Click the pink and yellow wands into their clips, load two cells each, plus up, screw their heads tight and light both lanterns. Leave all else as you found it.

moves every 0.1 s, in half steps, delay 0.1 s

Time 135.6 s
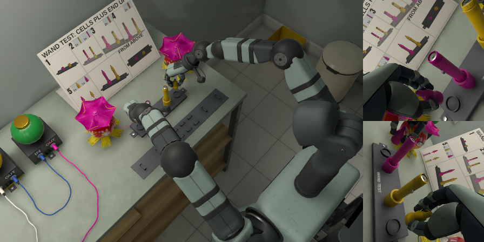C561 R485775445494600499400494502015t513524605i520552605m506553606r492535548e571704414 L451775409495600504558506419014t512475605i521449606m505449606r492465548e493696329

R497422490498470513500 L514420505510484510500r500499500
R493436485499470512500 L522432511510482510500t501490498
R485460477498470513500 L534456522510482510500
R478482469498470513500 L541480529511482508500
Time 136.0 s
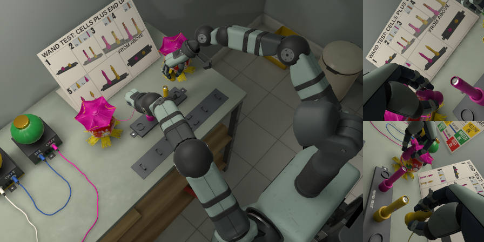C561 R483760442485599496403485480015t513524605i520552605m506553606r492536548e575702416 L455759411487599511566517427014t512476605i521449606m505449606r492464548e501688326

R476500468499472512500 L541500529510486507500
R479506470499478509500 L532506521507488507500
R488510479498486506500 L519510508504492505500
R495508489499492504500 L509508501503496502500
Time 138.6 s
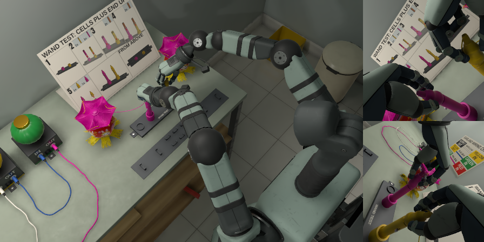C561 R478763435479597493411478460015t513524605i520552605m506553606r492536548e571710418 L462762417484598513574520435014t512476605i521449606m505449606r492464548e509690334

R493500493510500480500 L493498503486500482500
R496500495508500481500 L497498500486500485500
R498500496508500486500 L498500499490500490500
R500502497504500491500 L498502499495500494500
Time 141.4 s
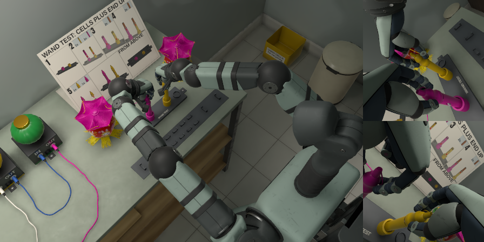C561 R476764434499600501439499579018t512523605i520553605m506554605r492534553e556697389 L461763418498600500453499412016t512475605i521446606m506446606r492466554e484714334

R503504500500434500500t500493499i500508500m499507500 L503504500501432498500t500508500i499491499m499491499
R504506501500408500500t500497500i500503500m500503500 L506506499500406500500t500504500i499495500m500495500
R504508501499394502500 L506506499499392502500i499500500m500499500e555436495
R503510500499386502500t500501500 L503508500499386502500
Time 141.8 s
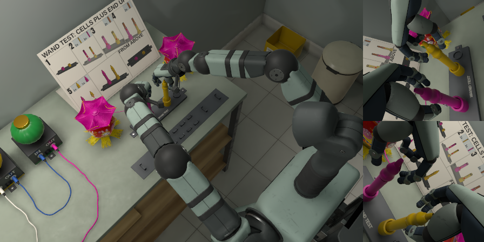C561 R475765434500600500408500539032t513517604i520561605m505562605r492534555e562696397 L461764418500600500504500400033t512483604i520437605m505437605r492467555e489702330

R502510501499384502500t500502500m500499500 L500510500499384502500t500499500i500500501
R500508500500394500500i500499500m500498500 L500508500500396503500i500499500
R503506500500414500500m500499500 L501504498500414503500t501495500i500501500m500501500r500500499
R505502496500448500500t500504500i500496500m500496500 L502500497502446501500t500500501m500500501r500500501
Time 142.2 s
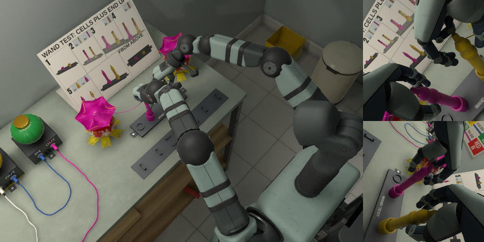C561 R475767435499600501407499463030t513518604i520560605m505560605r492534555e563709411 L461766418499600500573501432031t512482604i520438605m505438605r492467555e503696336

R505500496t500507500i500493500m500493500 L504500498t500497500i500505500m500503500
R502498494500500500500t500510500i500490500m500490500 L502498497500500500500t500501500i500508500m500507500r500500501
R502498494500506500500t500504500i500495500m500495500 L501498496500508500500i500510500m500510500
R501500496500522500500t500499500i500497500m500495500 L500500497500524500500i500505500m500505500
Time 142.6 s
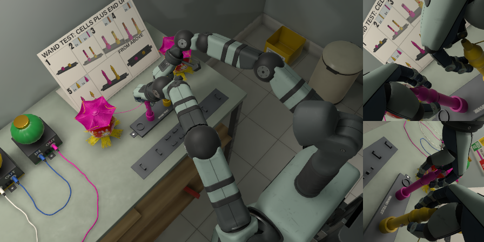C561 R476768435499600500413499450018t512522605i520554606m506553605r492534555e560718414 L461766418499600501583501444024t513480604i520444605m505443605r492467556e507697340

R501500496500544500500t501505498i499498499m500499499 L500500497500544500500i500503500m500505500
R501500496500572500500t501508498r500500498 L502500497500572500500t500497499m500501499r500500499
R501500496500598500500t501510498i499497499m500499499 L502498497500600500500t500494499i499503499m500502499r500500498
R501498496500612500500r500500497 L502500497500614500500t500493499i499504499m500502499r500500497
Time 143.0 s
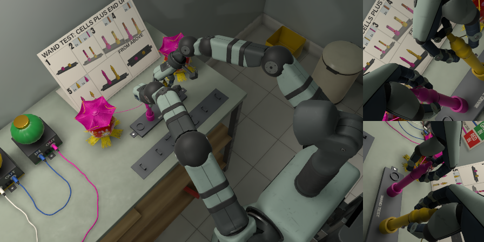C561 R476768435499600500401499488018t512522605i520553605m506552605r492534554e563707410 L461767419499600500554501416020t513480604i520447606m505447605r492467556e501695334

R501498496501616498500m500498499e481462434 L500500497501616498500
R501498496503608500500t503508498r500500498 L500500497501610498500m500503499r500500497
R500498497502594501500t502506499 L500500497500596500500m500503499
R500498497502566501500t501503500i500499500m500499500 L501500496500566500500t501497499i500503499m500501499r500500499
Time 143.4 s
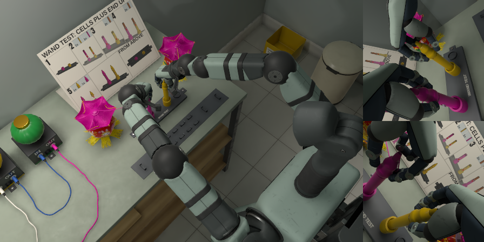C561 R476768435500600500422500563017t511523605i520553605m506553605r492534552e561697397 L461767419499600500476500403018t512478604i520447606m505447605r492466552e487705331

R500498497500536500500t499500500i500501500m500501500r500500501 L501500496500536500500t501500500i500498500m500497500r500500502
Rt500500499 Lt500503500i500494499m500493500r500500504
R501498496500498500500t500500499i500501500m500501500 L502498497500496500500t499504500
R500498497500468500500t501499500i500502500m500501500 L504498498500466500500i500495499m500495500
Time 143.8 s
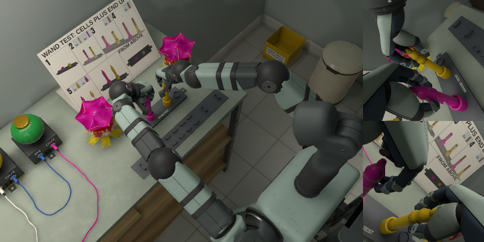C561 R476768435500600500439500579020t510521605i520554605m506554605r492534552e556698391 L461767419499600500454500411023t513478604i520443605m505443605r492467554e483716334

R501498498500434500500t501498500i500503500m500503500 L506496499500434500500i500498500
R506498499499408502500t502496500i500506500m500507500r500500501 L506496499500408500500
R506498499499392502500i500504500r500500502 L506498499500390500500
R503500500499386502500t501499500i500503500m500504500 L503500500500384500500
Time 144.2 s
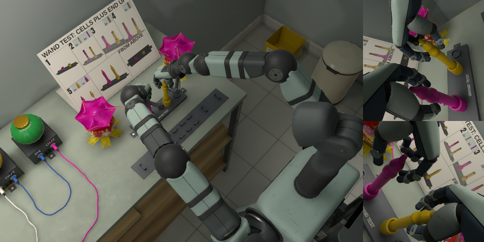C561 R476768434499600500408499539027t511518604i520558606m506558605r492534553e562697398 L461767418499600500504500400029t512481604i520440605m505440605r492466555e489702331

R500500500499386502500m500501500r500500502 L500500500499384502500
R500500500500398500500 L500500500499396502500
R503500500500416500500t501502500i500498500m500499500 L501498498502416501500m500501500
R504500498500448500500t501505500i500495500m500495500 L502498497502448501500t500497500i500503500m500504500
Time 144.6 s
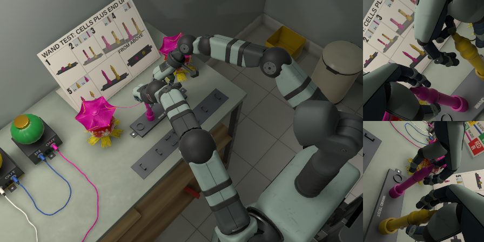C561 R475768435499600500407499464030t512518604i520560606m506561605r492533555e563709411 L460767418499600500574501432029t512481604i520440605m505440605r492466555e504696336

Rt500508500i500494500m500492500 Lt500493500i500507500m500508500
R502498494500500500500t500508500i500494500m500495500 L502498497500500500500t500490500i500510500
R502498494500506500500t500499500i500494500m500495500 L502498497500508500500t500497501i500504500
R501500496500522500500t501502499i500498499m500499499 L501498498500524500500t500501500m500502500e477502488
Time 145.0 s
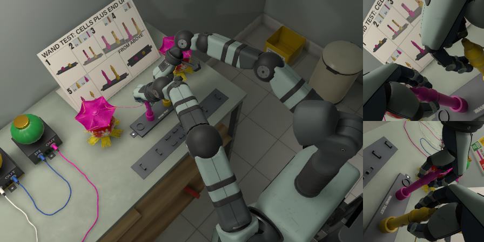C561 R476768435499600500413499450020t512522605i520555606m506554605r492534555e560718414 L461767418499600501583502444018t512477605i520446606m505446605r492466555e508697340

R501500496500544500500t501508498i500496499m500496499r500500499 L501500498500544500500t501495499i499503499m500504499r500500499
R502498494500574500500t501508499m500498499r500500498 L500500497500572500500t501493498i499504499r500500498
R502498494500598500500 L502500497500600500500
R501500496500612500500r500500498 L502500497500614500500r500500497
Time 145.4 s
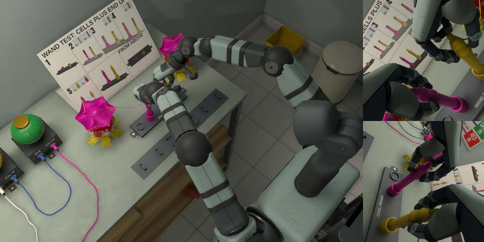C561 R476768435499600500401499489019t511522605i520553606m506553605r492534554e563707410 L461767419498600500553501415018t512477605i520446605m505448605r492466554e502696335

R500500497501614498500r500500498 L501500496501616498500
R501500498503608500500m499497499 L500500497501608498500r500500498
R500498497502596501500 L501500498500596500500i500504499r500500498
R501498496502568501500t501503500i500499500m500499500 L502500497500568500500t501496499i500503499m500501499r500500499
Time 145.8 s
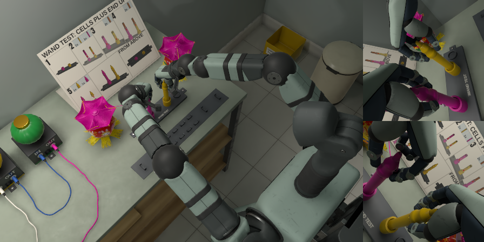C561 R476768435500600500422500563018t511522605i520553606m505553605r492534552e561696396 L461767419499600500476500403017t513477604i520446605m505447605r492466552e488705331

R501500496500536500500t499500500i500501500m501501500r500500501 L501500496500536500500t500501500i500498500m500497500r500500502
R502498497500516500500t500499500 L502498497500514500500t500504500i500495500m500493500r500500504
Rm500501500 Lt500505500i500495500r500500504
Rt501499500i500502500m500501500 Lm500495500
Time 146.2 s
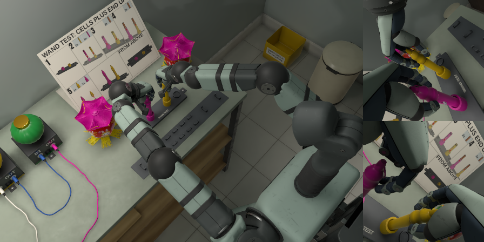C561 R476768435499600500440499580021t510521605i520554606m506554605r492534552e555698389 L461767419499600500453500412023t513478604i520442606m505443605r492467554e483716334

Rt500497500i500503500m500503500 Lm500498500
Rt501496500i500506500m500506500r500500501 Lr500500501
Rt501498500m500505500r500500502
L506498499
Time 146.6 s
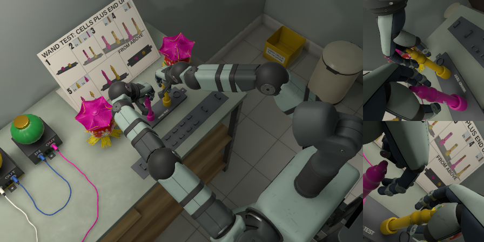C561 R476768434499600500440500580028t511518605i520558606m506558605r492534553e555698389 L460767418499600500453500412029t513481604i520440606m505440605r492467555e483716334

Rt501501500r500500502 L508498499
R504500501
hold
R503498500
